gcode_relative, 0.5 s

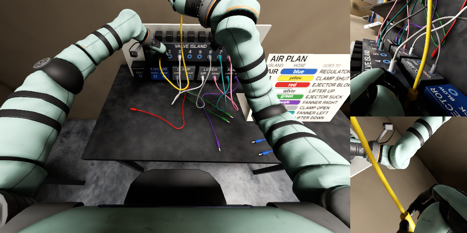R 588 -21 422, 99 7 9, -8 99 11, 3, tips 15 27 90, 15 48 91, 5 38 52. L 688 76 171, 49 7 -87, 0 100 8, 3, tips 19 -28 89, 15 -49 91, 5 -38 52. Base. Head 0 52. Camera 119 1 520, 53 0 -85, 0 -100 0

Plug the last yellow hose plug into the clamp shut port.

T1 G91 G1 X1.1 Y-0.3 Z-0.5 A0.0 B0.0 C0.0 S0.0
T2 G91 G1 X-7.6 Y0.0 Z-0.3 A0.0 B0.0 C0.0 S0.0
